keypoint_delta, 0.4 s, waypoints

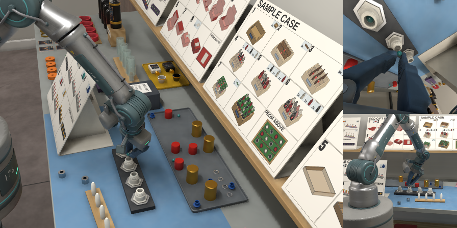R -115 803 1026, -10 90 42, -78 -33 53, 9. Base. Camera 881, 1 54 84, 100 -2 0

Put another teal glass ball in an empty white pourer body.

R500501501496499503503502498 B500500500
